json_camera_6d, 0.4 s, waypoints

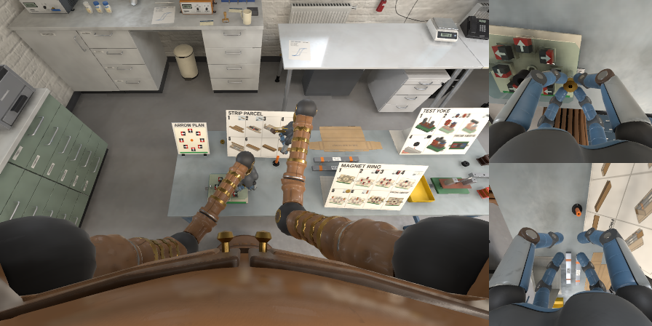R 237 -79 1014, 0 45 89, 71 -63 32, 46, tips 0 -32 179, 32 0 179, 0 33 179, -32 0 179. L 3 116 1094, 0 45 89, 63 -69 35, 25, tips 0 22 178, 22 0 178, 0 -23 178, -22 0 178. Base. Head 0 63. Camera 1106, 0 -45 -89
{"right": {"position": [0.237, -0.079, 1.014], "rotation": [-0.708, -0.632, 0.315, 0.706, -0.630, 0.322], "gripper": 0.046, "thumb": [0.000, -0.032, 0.179], "index": [0.032, 0.000, 0.179], "middle": [0.000, 0.033, 0.179], "ring": [-0.032, 0.000, 0.179]}, "left": {"position": [0.003, 0.116, 1.094], "rotation": [-0.773, -0.566, 0.286, 0.634, -0.688, 0.352], "gripper": 0.025, "thumb": [0.000, 0.022, 0.178], "index": [0.022, 0.000, 0.178], "middle": [0.000, -0.023, 0.178], "ring": [-0.022, 0.000, 0.178]}, "base": [0.000, 0.000, 0.000], "head": [-0.001, 1.100]}

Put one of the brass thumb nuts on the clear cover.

{"right": {"position": [0.236, -0.079, 1.014], "rotation": [-0.708, -0.632, 0.316, 0.706, -0.631, 0.322], "gripper": 0.046, "thumb": [0.000, -0.032, 0.178], "index": [0.032, 0.000, 0.179], "middle": [0.000, 0.032, 0.178], "ring": [-0.032, 0.000, 0.179]}, "left": {"position": [0.003, 0.118, 1.096], "rotation": [-0.773, -0.566, 0.286, 0.634, -0.688, 0.352], "gripper": 0.010, "thumb": [0.000, 0.014, 0.175], "index": [0.011, 0.000, 0.173], "middle": [0.000, -0.012, 0.172], "ring": [-0.011, 0.000, 0.173]}, "base": [0.000, 0.000, -0.001], "head": [-0.002, 1.100]}
